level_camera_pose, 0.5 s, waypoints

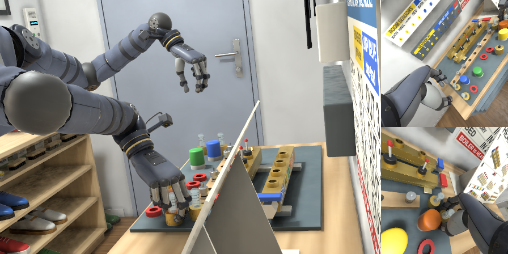R -87 368 911, 0 100 0, 68 0 -73, 25, tips 15 28 124, 23 68 125, 6 68 125, -10 40 64, -21 40 57. L -18 185 1404, 0 100 0, -80 0 61, 31, tips 15 -23 124, 24 -70 125, 7 -70 125, -10 -40 66, -21 -39 60. Base. Camera 399, -3 21 98, 99 14 0
R478592478500600500568500427025t500500500i500500500m500500500r500500500l500500500 L495546601500600500420500561031t500500500i500500500m500500500r500500500l500500500 B500500500

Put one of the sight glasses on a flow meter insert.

R479585478500600500568500427010t500515496i499491498m500491498r500500495l501501496
